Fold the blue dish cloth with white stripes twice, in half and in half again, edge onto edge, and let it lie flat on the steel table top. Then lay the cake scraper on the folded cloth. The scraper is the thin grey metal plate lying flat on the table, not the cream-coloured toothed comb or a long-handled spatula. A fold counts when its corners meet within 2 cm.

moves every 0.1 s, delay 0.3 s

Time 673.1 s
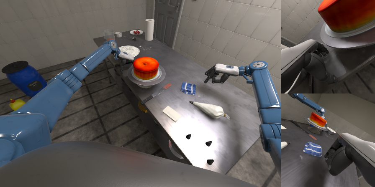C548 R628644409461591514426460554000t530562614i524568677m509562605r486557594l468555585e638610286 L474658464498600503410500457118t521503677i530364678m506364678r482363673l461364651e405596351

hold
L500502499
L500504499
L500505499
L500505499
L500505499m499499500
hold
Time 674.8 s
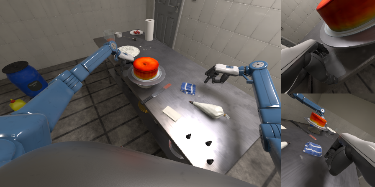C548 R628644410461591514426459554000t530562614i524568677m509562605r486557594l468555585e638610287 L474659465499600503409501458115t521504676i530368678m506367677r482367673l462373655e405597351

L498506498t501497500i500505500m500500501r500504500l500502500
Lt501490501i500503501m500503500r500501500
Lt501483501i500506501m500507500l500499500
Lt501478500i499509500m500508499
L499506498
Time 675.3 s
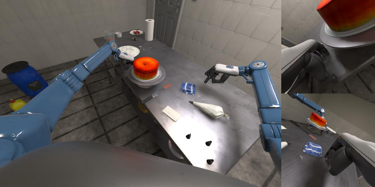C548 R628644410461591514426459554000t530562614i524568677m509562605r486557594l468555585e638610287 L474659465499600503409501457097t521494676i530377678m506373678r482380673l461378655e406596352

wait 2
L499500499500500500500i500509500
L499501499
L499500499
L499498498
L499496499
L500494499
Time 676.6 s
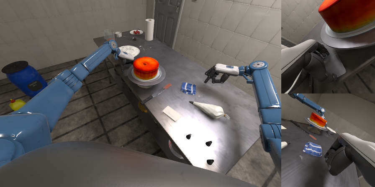C548 R628644409461591514426460554000t530562614i524568677m509562605r486557594l468555585e638610286 L474657465499600503409500457097t521493677i530377678m506373678r482380673l461377655e405596351

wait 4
L498491502
L496484505
L495480507
L495481507
L496482507
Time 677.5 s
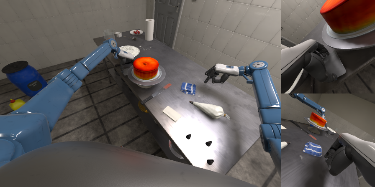C548 R628644409461591514426460554000t530562614i524568677m509562605r486557594l468555585e638610286 L474655466499600503409500457097t521493677i530377678m506373678r482380673l461377655e406595352

L497483506
L497489503501499501500
L498495500
hold
hold
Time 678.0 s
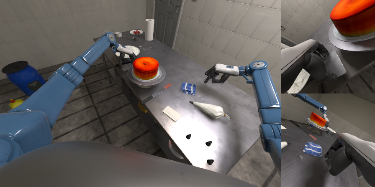C548 R628644409461591514426460554000t530562614i524568677m509562605r486557594l468555585e638610286 L472647470499600503410500457097t521493677i530377678m506373678r482380673l461377655e408589354

L500487500500500499500
L500475501500500498500
L501466502500500498500
R499498498 L501465502499500498500
L503464503499500497500
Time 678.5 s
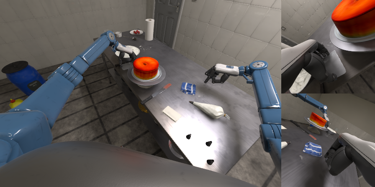C548 R628644409461591514426460554000t530562614i524568677m509562605r486557594l468555585e638610286 L472643470499600503410501457097t521493677i530377678m506373678r482380673l461377655e408589354

L506465504500499497500e514481509
L516471506500499497500e521481509
L526476508501498496500e528483512
L536483510502498496500
L538488510502498497500
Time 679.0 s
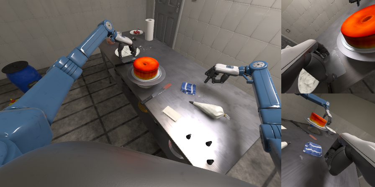C548 R628644409461591514426460554000t530562614i524568677m509562605r486557594l468555585e638610286 L474626473504600503410505456097t521493677i530377678m506373678r482380673l461377655e409581357

L541490510502498497500
L541491510503497497500
L542491508503497497500
L542492505503497497500
L543494501503497498500
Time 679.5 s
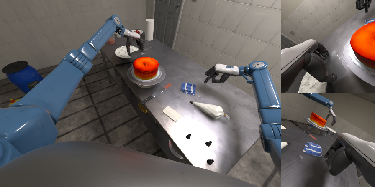C548 R628644409461591514426460554000t530562614i524568677m509562605r486557594l468555585e638610286 L494619479511599504412511453097t521493677i530377678m506373678r482380673l461377655e423575361

L543495498502496499500
L544496494501496500500
L545496490501495500500
L545498487501495500500e523500499
L543499485501495500500e521500499
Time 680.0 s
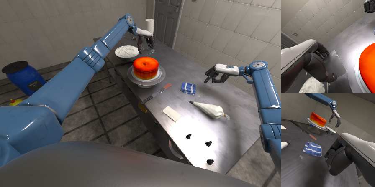C548 R628644409461591514426460554000t530562614i524568677m509562605r486557594l468555585e638611285 L516617482513599507416515448097t521493677i530377678m506373678r482380673l461377655e438572363

L542500482500495501500
L541501479499494501500
L539503476499493501500
L537503473500493500500
L534505470500493501500
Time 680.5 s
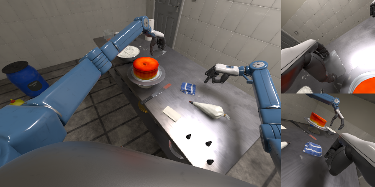C548 R628644409461591514426459554000t530562614i524568677m509562605r486557594l468555585e638611286 L540617475511599508421513440097t521493677i530377678m506373678r482380673l461377655e447573363

L532506468499492501500
L531507466498492501500e513504498
L529507465498492501500
L528507465498492501500
L529508465498492501500
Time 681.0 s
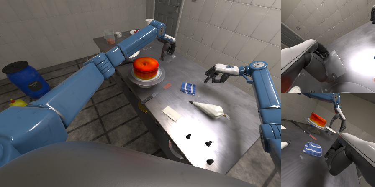C548 R628644409461591514426459554000t530562614i524568677m509562605r486557594l468555585e638610286 L559620460508599508430511429097t521493677i530377678m506373678r482380673l461377655e450578361

L529509465497492502500
L528509465497492502500
L527510465498492502500
L525511465498493502500
L523514466498493502500
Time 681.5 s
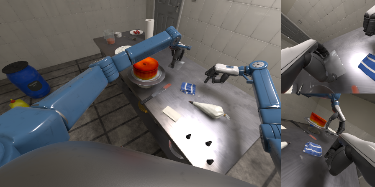C548 R628644409461591514426459554000t530562614i524568677m509562605r486557594l468555585e637610286 L574625443505600505442507419097t521493677i530377678m506373678r482380673l461377655e455582360

L521517468498493501500e524506493
L519519469498494501500
L516520471498495501500
L515522471498495501500
L514522473499495501500
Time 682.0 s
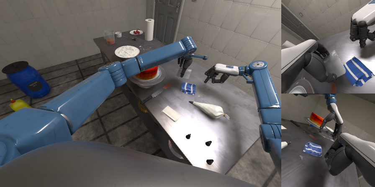C548 R627644409461591514426459554000t530562614i524568677m509562605r486557594l468555585e637611286 L587633425502600503455503411097t521493677i530377678m506373678r482380673l461377655e465586357

L512519476499496501500
L508514481499497501500
L504507489
hold
L498498499500500500500
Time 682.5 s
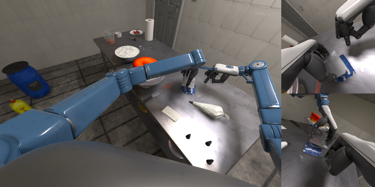C548 R627644410461591514426459554000t530562614i524568677m509562605r486557594l468555585e637611286 L594645412500600500463500407097t521493677i530377678m506373678r482380673l461377655e472593353

L498498499
L499500499
L499507500
L499515499
L499517499
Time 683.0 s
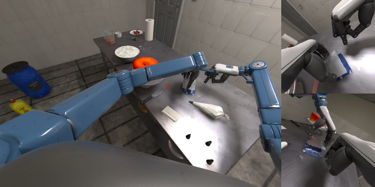C548 R627644410461591514426459554000t530562614i524568677m509562605r486557594l468555585e637611286 L595646410500600500464500407097t521493677i530377678m506373678r482380673l461377655e474594352

L499515499e505504497
L500512499e506499499
L500508499e505497500
L499503498e504498499
Le504499499
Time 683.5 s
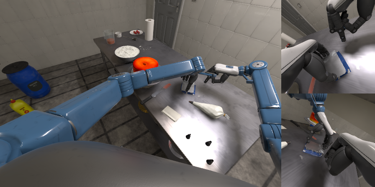C548 R627644410461591514426459554000t530562614i524568677m509562605r486557594l468555585e637610286 L595654410499600500464500407097t521493677i530377678m506373678r482380673l461377655e474597350

hold
hold
hold
hold
hold
hold
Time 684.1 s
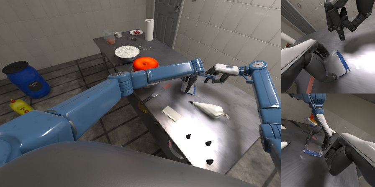C548 R627644410461591514426459554000t530562614i524568677m509562605r486557594l468555585e637611286 L596656410500600500464500407097t521493677i530377678m506373678r482380673l461377655e474596351

hold
L498500500
hold
L499500499
L499500499
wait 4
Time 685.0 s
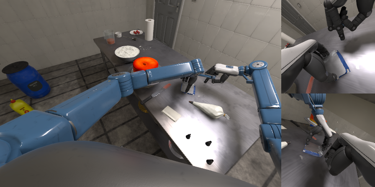C548 R627644410461591514426459554000t530562614i524568677m509562605r486557594l468555585e637611286 L596657410500600500464500407097t521493677i530377678m506373678r482380673l461377655e474596351

Lt501481500i499507500m500508500r500499500l500499500
Lt500491501i500501501m500503500r500494500l500495499
Lt500502500i500494500m500498500r500489500l501494499
Lt500507500i500492500m500496500r500489500l500492498
Lt500509500l500494498
Lt500505500m500497500
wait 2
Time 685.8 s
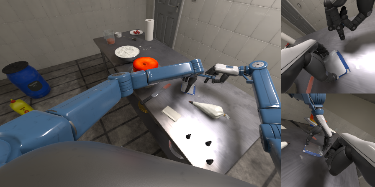C548 R627644410461591514426459554000t530562614i524568677m509562605r486557594l468555585e637611286 L596657410500600500464500407102t521494677i530371678m506370678r482370673l461370654e474596351

hold
Lm500501500
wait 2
L499494499
L499484499
L498474498
L498468497
L497464493
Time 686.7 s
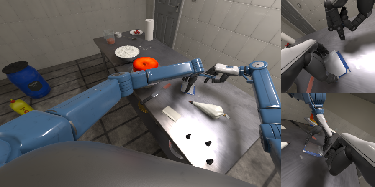C548 R627644410461591514426459554000t530562614i524568677m509562605r486557594l468555585e637611286 L596656410500600500464500407110t521499677i530368678m506368678r482367673l461366652e474596351

L497460488e501483506
L496459484e500483506
L495459482e500483506
L495465482
L496473486
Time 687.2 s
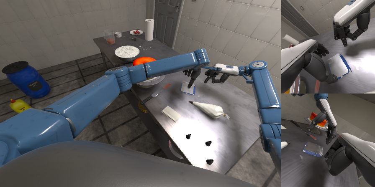C548 R627644410461591514426459554000t530562614i524568677m509562605r486557594l468555585e637610286 L595638407500600501464501407110t521499677i530368678m506368678r482367673l461366652e472590354

L497483491499500501500
hold
hold
hold
R504491496
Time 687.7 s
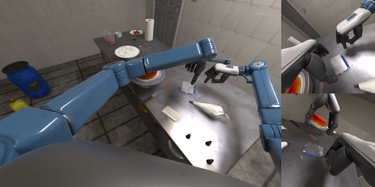C548 R628644410461591514426459554000t530562614i524568677m509562605r486557594l468555585e637610286 L593624400500600501464501407110t521500677i530368678m506368678r482367673l461366652e470584356

R510482493
R517473490
R520470488
R522468487
R521469487
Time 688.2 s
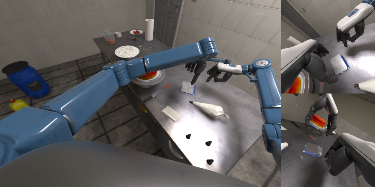C548 R630639408461591515426459554000t530562614i524568677m509562605r486557594l468555585e639609285 L593624400500600500464500407110t521499677i530368678m506368678r482367673l461366652e471584356

R521469487
R519469488
R516474490
R510481493
R504490496
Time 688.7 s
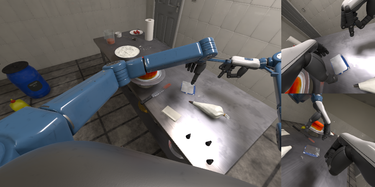C548 R642624402461591515426459554000t530562614i524568677m509562605r486557594l468555585e645603283 L593624400500600500464500407110t521499677i530368678m506368678r482367673l461366652e471584356

R501496498
hold
hold
hold
hold
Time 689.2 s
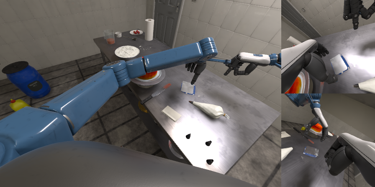C548 R647617400461591515426459554000t530562614i524568677m509562605r486557594l468555585e647599283 L593624400500600500464500407110t521499677i530368678m506368678r482367673l461366652e471584356

R498498498
hold
R498498498
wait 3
Rt500501503i500504501m500500501
Rt499499522i499517504m499501513r500498507l500499501
Rt495476553i498547506m498518547r499503536l501496520
Rt491437556i503564502m497560566r496540570l498514554
Rt494431533i502557496m498579550r495580566l493561564
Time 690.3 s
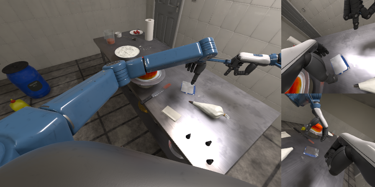C548 R647617399461591514426459554000t530562615i524569677m509562606r486557594l468555585e648599282 L593624400500600500464500407110t521499677i530368678m506368678r482367673l461366652e470584356

Ri503528496m499564519r497576534l491587536
Rt500480497i504515497m500527502r501549504l495565504
Ri504512497m500509499r501521497l500526493
Rt499495499l500512494
hold
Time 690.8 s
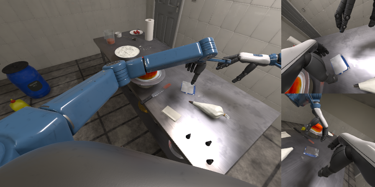C548 R647617399461591514426459554124t522493677i526637680m505640678r481629675l462614656e647599283 L593624400500600500464500407110t521499677i530368678m506368678r482367673l461366652e470584356

Rr500501500
hold
hold
hold
hold
